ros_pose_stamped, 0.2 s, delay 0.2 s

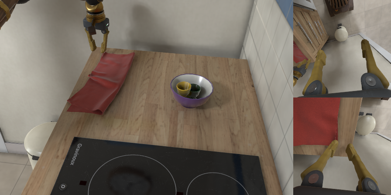R 593 -412 32, 0 0 -100, 19 98 0, 24. L 428 -40 247, 0 1 -100, 0 100 1, 100. Camera -428 -702 640, 77 7 -63, 11 -99 3
right_pose: {position: {x: 0.5928, y: -0.4115, z: 0.0317}, orientation: {x: -0.094, y: -0.996, z: 0.001, w: 0.000}}
right_gripper: {position: 0.0244}
left_pose: {position: {x: 0.4282, y: -0.0400, z: 0.2474}, orientation: {x: 0.000, y: -1.000, z: -0.003, w: 0.000}}
left_gripper: {position: 0.1000}

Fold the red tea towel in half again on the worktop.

right_pose: {position: {x: 0.5257, y: -0.4053, z: 0.0666}, orientation: {x: -0.045, y: -0.999, z: -0.007, w: -0.002}}
right_gripper: {position: 0.0317}
left_pose: {position: {x: 0.4280, y: -0.0400, z: 0.2476}, orientation: {x: 0.000, y: -1.000, z: -0.002, w: 0.000}}
